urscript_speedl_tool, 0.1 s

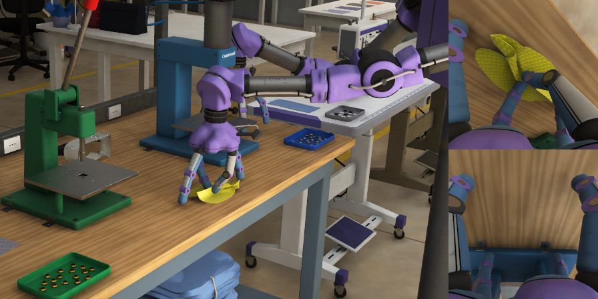R 61 695 2333, 0 100 0, 25 0 -97, 195, tips 0 -110 179, 109 0 179, 0 109 179, -109 0 179. L 0 720 1807, -1 100 0, 78 1 -62, 0, tips 0 8 178, 118 0 176, -4 -7 178, -117 0 176. Camera 737, 1 32 95, 100 -4 0

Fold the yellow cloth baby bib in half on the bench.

speedl(in_tool([0.000, 0.000, 0.000, 0.00, 0.00, 0.00]), a=5) # right
rq_move(0) # right
set_thumb([0.000, 0.000, 0.000]) # right
set_index([0.000, 0.000, 0.000]) # right
set_middle([0.000, 0.000, 0.000]) # right
set_ring([0.000, 0.000, 0.000]) # right
speedl(in_tool([0.000, -0.105, -0.012, 0.49, -0.01, 0.03]), a=5) # left
rq_move(255) # left
set_thumb([0.000, 0.000, 0.000]) # left
set_index([-0.016, 0.000, -0.003]) # left
set_middle([0.000, 0.000, 0.000]) # left
set_ring([0.000, 0.000, 0.000]) # left
